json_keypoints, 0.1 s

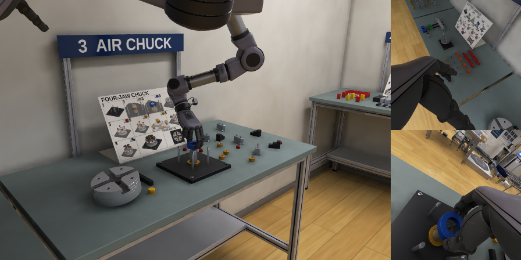R 84 -238 954, 0 -1 -100, -53 85 0, 48, tips 14 12 125, 23 76 126, 5 75 125, -12 43 55, -28 40 51. L 447 346 1383, -5 -59 -81, -78 -48 40, 96, tips 15 12 123, 26 -105 124, 5 -106 125, -16 -106 122, -40 -102 103. Base. Camera 107 1029 1410, -2 -95 -30, -100 2 1
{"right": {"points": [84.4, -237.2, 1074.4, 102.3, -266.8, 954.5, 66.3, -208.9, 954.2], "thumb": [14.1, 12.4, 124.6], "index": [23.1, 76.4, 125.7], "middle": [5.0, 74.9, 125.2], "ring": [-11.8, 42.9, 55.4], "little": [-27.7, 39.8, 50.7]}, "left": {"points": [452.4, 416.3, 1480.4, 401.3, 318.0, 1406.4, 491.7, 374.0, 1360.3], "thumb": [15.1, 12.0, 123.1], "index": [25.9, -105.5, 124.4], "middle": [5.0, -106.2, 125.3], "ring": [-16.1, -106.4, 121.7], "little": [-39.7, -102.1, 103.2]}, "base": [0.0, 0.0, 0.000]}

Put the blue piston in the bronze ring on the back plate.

{"right": {"points": [86.4, -236.2, 1057.4, 100.4, -259.6, 937.5, 72.2, -214.2, 937.2], "thumb": [20.1, 55.4, 111.6], "index": [21.2, 53.9, 120.4], "middle": [5.0, 53.4, 117.9], "ring": [-11.6, 42.1, 56.0], "little": [-27.5, 39.9, 50.7]}, "left": {"points": [452.4, 416.3, 1480.3, 401.2, 318.0, 1406.3, 491.7, 374.0, 1360.2], "thumb": [15.0, 11.9, 123.1], "index": [25.9, -105.4, 124.4], "little": [-39.7, -102.0, 103.2]}, "base": [-0.1, -0.1, 0.000]}
